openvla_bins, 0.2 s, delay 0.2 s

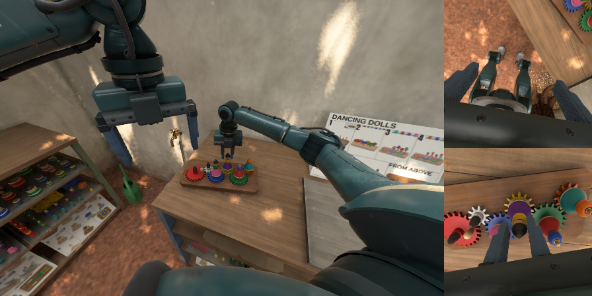R 23 35 649, -1 79 62, 100 2 -2, 26. L -112 3 279, 0 78 62, 92 -24 30, 110. Base. Camera 553, 0 -78 -62

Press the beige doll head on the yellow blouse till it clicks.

129 126 126 128 128 128 61 128 128 128 128 128 128 255 128 128 128
